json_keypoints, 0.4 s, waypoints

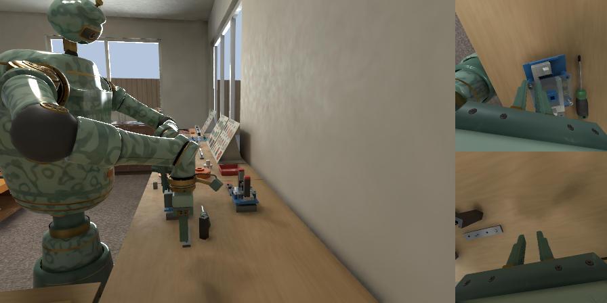R 415 -302 873, 0 0 -100, 5 -100 0, 24. L 338 65 862, 0 0 -100, 91 -41 0, 16. Base. Camera 455 -958 1216, 11 97 -20, 99 -11 1
{"right": {"points": [415.2, -302.3, 992.5, 414.1, -280.1, 872.6, 416.4, -323.9, 872.5]}, "left": {"points": [338.3, 65.2, 981.6, 354.0, 57.3, 861.5, 321.4, 72.2, 861.6]}, "base": [0.0, 0.0, 0.000]}

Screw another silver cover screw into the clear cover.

{"right": {"points": [416.8, -277.3, 1000.5, 415.7, -255.2, 880.6, 418.0, -299.0, 880.5]}, "left": {"points": [338.9, 68.5, 999.2, 355.5, 62.7, 879.1, 321.2, 73.0, 879.2]}, "base": [0.1, 0.1, 0.000]}
